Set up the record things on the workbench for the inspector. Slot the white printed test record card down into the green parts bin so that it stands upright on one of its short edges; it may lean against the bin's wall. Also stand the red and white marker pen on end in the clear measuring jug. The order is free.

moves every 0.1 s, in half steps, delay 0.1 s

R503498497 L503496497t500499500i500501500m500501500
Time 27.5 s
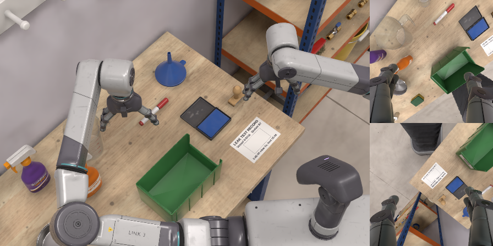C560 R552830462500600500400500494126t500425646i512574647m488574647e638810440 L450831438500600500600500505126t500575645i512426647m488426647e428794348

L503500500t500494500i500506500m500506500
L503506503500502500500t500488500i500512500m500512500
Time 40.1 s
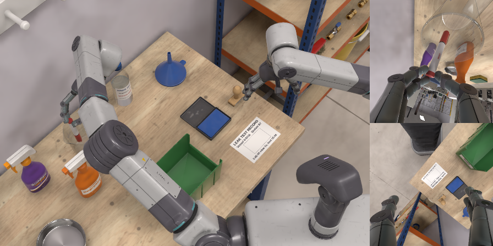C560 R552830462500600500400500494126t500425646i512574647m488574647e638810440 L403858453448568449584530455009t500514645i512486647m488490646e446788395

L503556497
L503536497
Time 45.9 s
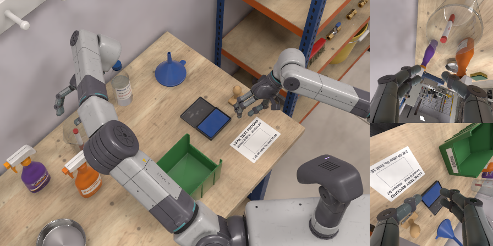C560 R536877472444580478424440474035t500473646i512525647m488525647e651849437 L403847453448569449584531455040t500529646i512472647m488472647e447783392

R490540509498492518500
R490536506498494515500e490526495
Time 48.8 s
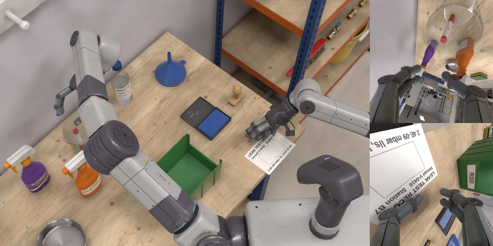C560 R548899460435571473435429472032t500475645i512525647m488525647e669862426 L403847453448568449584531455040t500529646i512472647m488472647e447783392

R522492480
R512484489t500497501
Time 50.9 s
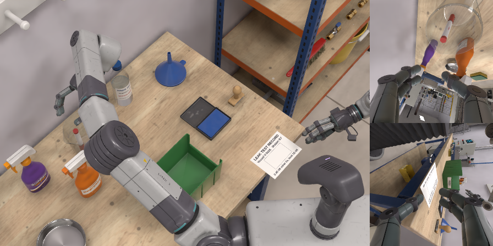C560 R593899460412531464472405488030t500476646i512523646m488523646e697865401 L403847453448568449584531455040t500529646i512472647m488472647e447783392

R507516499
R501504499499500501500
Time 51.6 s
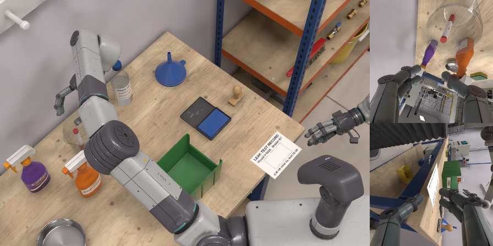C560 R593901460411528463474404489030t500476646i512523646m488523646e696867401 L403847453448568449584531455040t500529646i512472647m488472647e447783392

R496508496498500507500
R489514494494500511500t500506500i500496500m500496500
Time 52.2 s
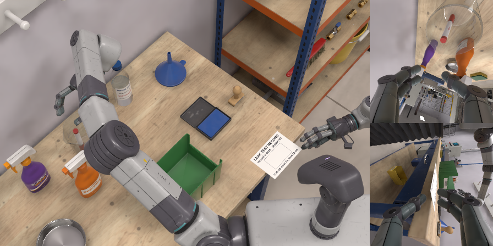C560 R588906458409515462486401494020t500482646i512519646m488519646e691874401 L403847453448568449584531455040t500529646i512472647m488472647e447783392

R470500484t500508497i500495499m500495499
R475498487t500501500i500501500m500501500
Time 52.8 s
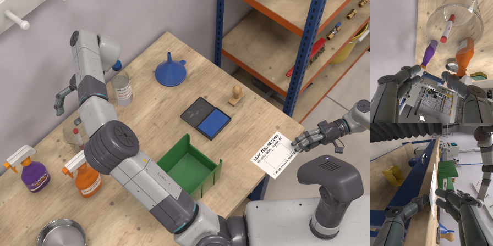C560 R582906455409514462487401494013t500485645i512515646m488515646e690876401 L403847453448568449584531455040t500529646i512472647m488472647e447783392

Rt500502500i500498500m500498500
Rt500504500i500496500m500496500
Ri500495500m500495500
Rt500504500i500495500m500495500
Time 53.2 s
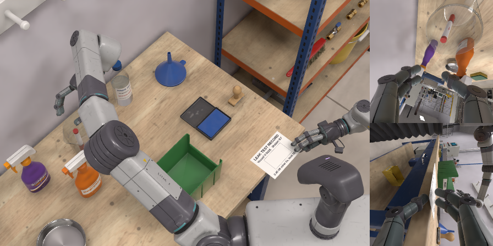C560 R582906455409514462487401494008t500488645i512513646m488513646e690876401 L403847453448568449584531455040t500529646i512472647m488472647e447783392

Rt500504500i500495500m500495500
Rt500504500i500495500m500495500
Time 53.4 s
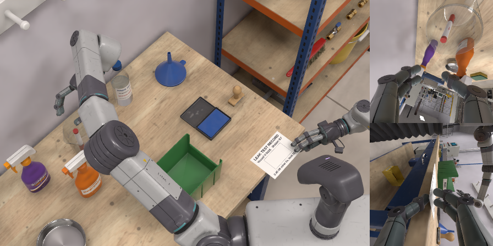C560 R582906455409514462487401494004t500490645i512510647m488510647e690876401 L403847453448568449584531455040t500529646i512472647m488472647e447783392

Rt500504500i500495500m500495500
Rt500503499i500497499m500497499
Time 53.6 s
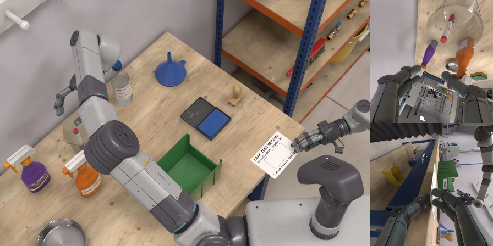C560 R582906455409514462487401494000t500492645i512508647m488508647e690876401 L403847453448568449584531455040t500529646i512472647m488472647e447783392

Rt500513493i500490495m500490495
Rt500522486i500483490m500483490
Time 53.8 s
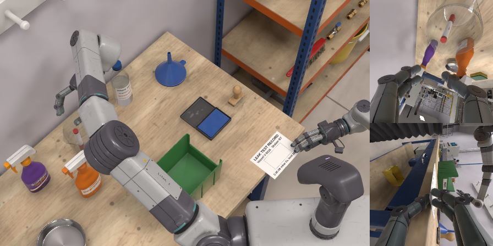C560 R582906455409514462487401494000t500493645i512507646m488507646e690876401 L403847453448568449584531455040t500529646i512472647m488472647e447783392

Rt500524484i500481489m500481489
Rt500524485i500481490m500481490
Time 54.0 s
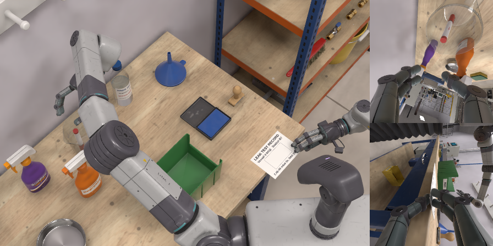C560 R582906455409514462488401494000t500494644i512506645m488506646e690876401 L403847453448568449584531455040t500529646i512472647m488472647e447783392

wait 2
R500488497e501492507
R500476497
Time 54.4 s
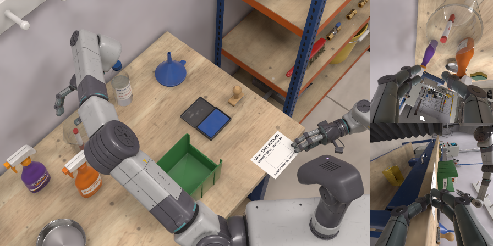C560 R582905455409513462488401495000t500494644i512506645m488506646e690875401 L403847453448568449584531455040t500529646i512472647m488472647e447783392

R501458499
R503446497
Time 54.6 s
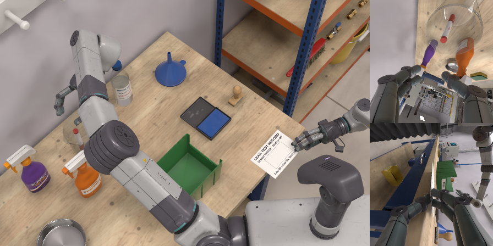C560 R582902455409514462487401494000t500494644i512506645m488506646e691873401 L403847453448568449584531455040t500529646i512472647m488472647e447783392

R503438497
R501440499
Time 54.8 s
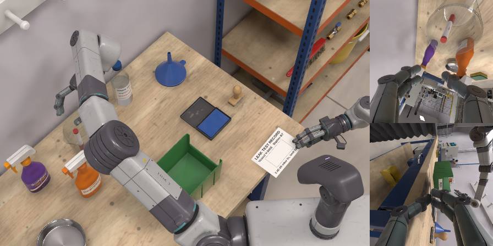C560 R582895455409514462487401494000t500494644i512506646m488506646e693872401 L403847453448568449584531455040t500529646i512472647m488472647e447783392

R501452499
R500470497e504488507
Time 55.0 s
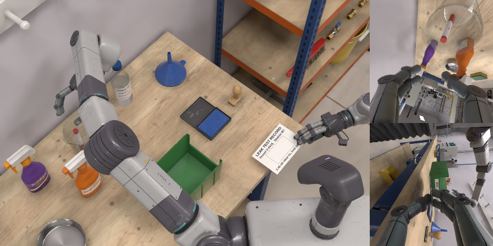C560 R582890455409514462487401494000t500494644i512506646m488506646e694870401 L403847453448568449584531455040t500529646i512472647m488472647e447783392

R500484497
hold
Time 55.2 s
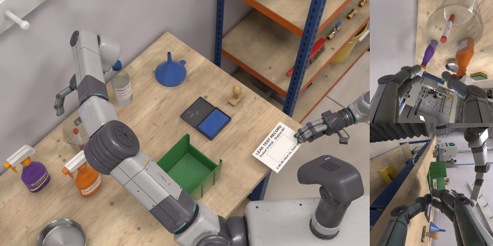C560 R582888455409514462487401494000t500494644i512506646m488506646e694869402 L403847453448568449584531455040t500529646i512472647m488472647e447783392

hold
R499490496503496500500
R492478494508492500500
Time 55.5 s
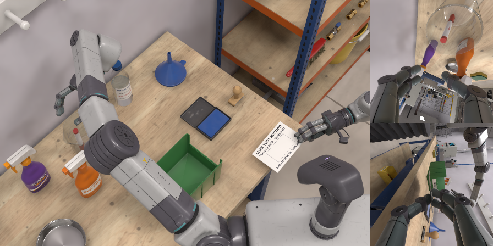C560 R582888455409514462487401494000t500494644i512506646m488506646e694869402 L403847453448568449584531455040t500529646i512472647m488472647e447783392

R482464492515486502500
R474454489521482503500
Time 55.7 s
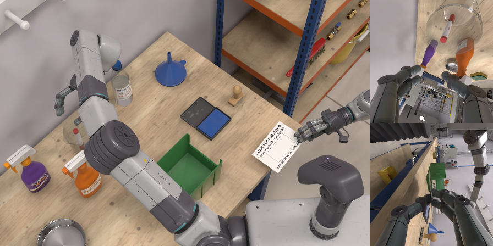C560 R580886454410515459488401490000t500494644i512506646m488506646e693869404 L403847453447568449584531455040t500529646i512472647m488472647e447783392

R470442487527478503500
R468440485530478503500
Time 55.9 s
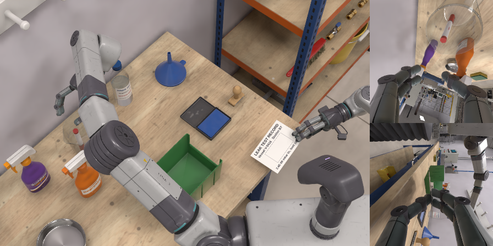C560 R577881453413518454490402481000t500494644i512506646m488506646e690868408 L403847453448568449584531455040t500529646i512472647m488472647e447783392

R467440484528476504500e468484545
R467440484527476503500
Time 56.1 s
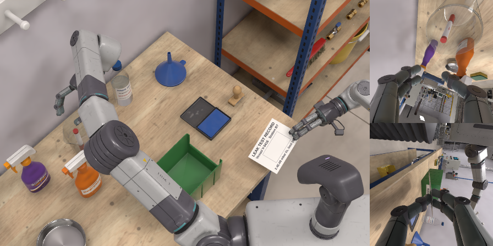C560 R574875452417522449493405470000t500494644i512506646m488506646e687866412 L403847453448568449584531455040t500529646i512472647m488472647e447783392

R468438485527476503500
R468438485527478503500
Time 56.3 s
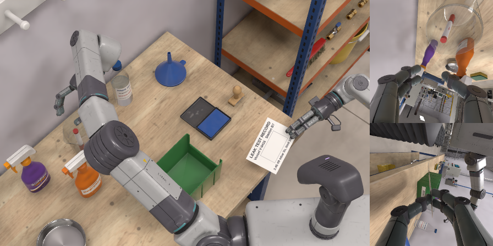C560 R570869450422527444497408460000t500494644i512506646m488506646e683864417 L403847453448568449584531455040t500529646i512472647m488472647e447783392

R467438484528478504500
R468438483530476503500
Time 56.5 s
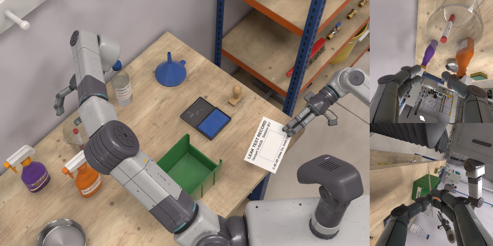C560 R567862449426532441502413451000t500494644i512506646m488506646e679863421 L403847453448568449584531455040t500529646i512472647m488472647e447783392

R468438483528476502500e452466545
R470438484527476503500e452462543
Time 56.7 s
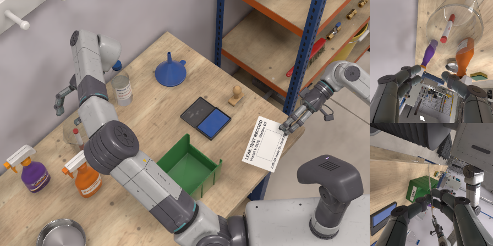C560 R563856447432538438508419442000t500494644i512506646m488506646e674859425 L403847453448568449584531455040t500529646i512472647m488472647e447783392

R470440484527476503500
R467440484528476504500
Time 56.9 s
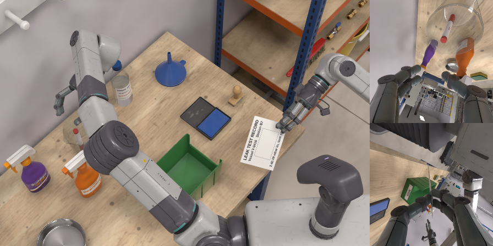C560 R560850446437543436514425435000t500494644i512506646m488506646e669855430 L403847453448568449584531455040t500529646i512472647m488472647e447783392

R466440482528476504500
R464442481528478504500
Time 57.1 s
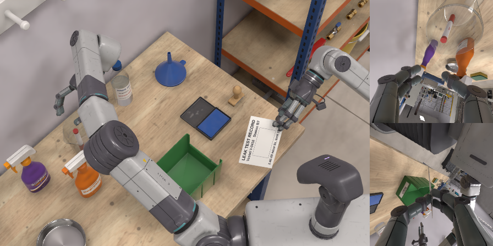C560 R556844444442549435521432430000t500494644i512506646m488506646e663851433 L403847453448568449584531455040t500529646i512472647m488472647e447783392

R460454479528478504500
R455468476528476502500e439458525
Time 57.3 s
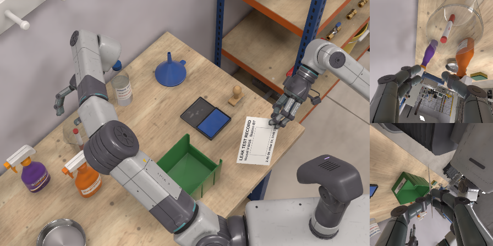C560 R552839442446555436528440425000t500494644i512506646m488506646e657847436 L403847453448568449584531455040t500529646i512472647m488472647e447783392

R446480473528476502500e436462522
R442488471528478504500e435470517
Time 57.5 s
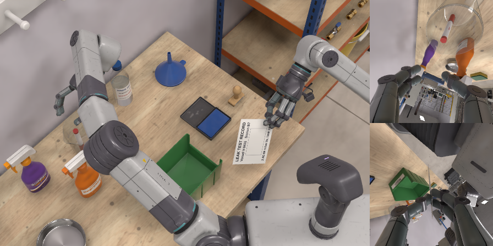C560 R547836440452562437535448422000t500494644i512506646m488506646e650843439 L403847453448568449584531455040t500529646i512472647m488472647e447783392

R441496470528478504500e434476513
R442496471528478504500e433472509
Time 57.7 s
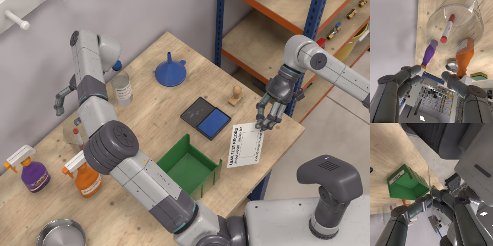C560 R540836437456567440543457421000t500494644i512506646m488506646e643840440 L403847453448569449584531455040t500529646i512472647m488472647e447783392

R441496470528476504500e433470506
R441496467528476504500
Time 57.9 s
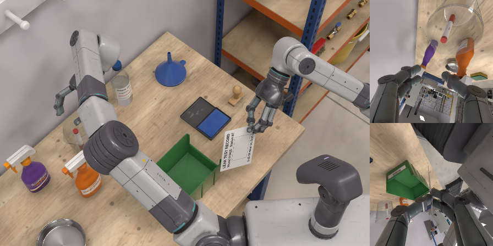C560 R534836435461572444550465421000t500494644i512506646m488506646e637837441 L403847453448568449584531455040t500529646i512472647m488472647e447783392

R440496468528478502500
R441494470527478503500
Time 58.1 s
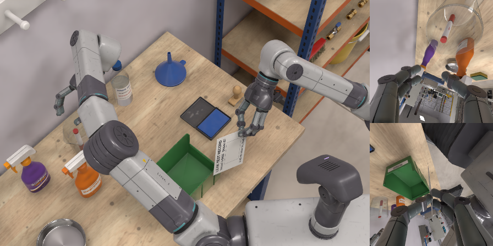C560 R527836431465578448557474422000t500494644i512506646m488506646e629834441 L403847453448568449584531455040t500529646i512472647m488472647e447783392

R441496470528478504500
R442496468528478504500
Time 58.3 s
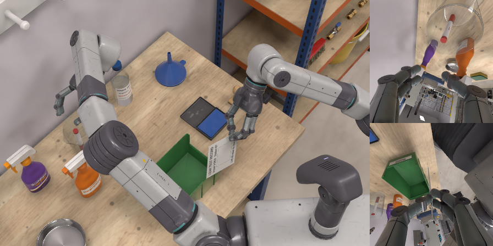C560 R520836429468582453564482425000t500494644i512506646m488506646e622830440 L403847453448569449584531455040t500529646i512472647m488472647e448783392

R446496470527478503500
R449496470524480503500e444464485
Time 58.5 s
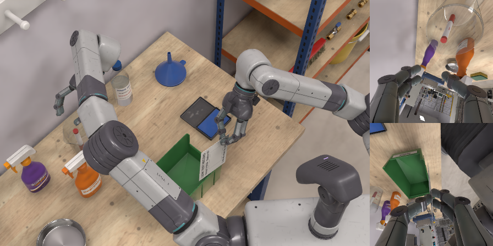C560 R514836426471586459570490430000t500494644i512506646m488506646e615827439 L403847453448568449584531455040t500529646i512472647m488472647e448783392

R462496478520484504500e464464489
R477498486513490502500e479472492
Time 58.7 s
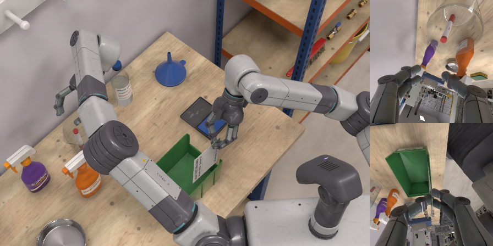C560 R508836423473590464575496434000t500494644i512506646m488506646e611823438 L403847453448568449584531455040t500529646i512472647m488472647e448782392

R492498494e489486497
R500496497501500501500
